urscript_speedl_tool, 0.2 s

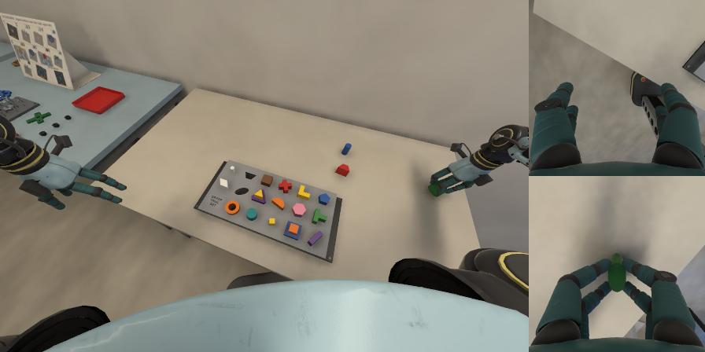R 614 529 307, 0 100 0, 100 0 7, 12, tips 19 -14 130, 19 14 131, -19 14 131, -19 -14 131. L -436 396 202, 0 100 0, 99 0 13, 112, tips 19 66 131, 19 -66 131, -19 -66 131, -19 66 131. Base. Camera 561, 0 83 55, 100 0 0

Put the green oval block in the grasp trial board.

speedl(in_tool([0.000, 0.000, 0.000, 0.00, 0.00, 0.00]), a=5) # right
rq_move(255) # right
set_thumb([0.000, 0.000, 0.000]) # right
set_index([0.000, 0.000, 0.000]) # right
set_middle([0.000, 0.000, 0.000]) # right
set_ring([0.000, 0.000, 0.000]) # right
speedl(in_tool([0.000, 0.000, 0.000, 0.00, 0.00, 0.00]), a=5) # left
rq_move(0) # left
set_thumb([0.000, 0.000, 0.000]) # left
set_index([0.000, 0.000, 0.000]) # left
set_middle([0.000, 0.000, 0.000]) # left
set_ring([0.000, 0.000, 0.000]) # left
set_base([0.000, 0.000, 0.00])
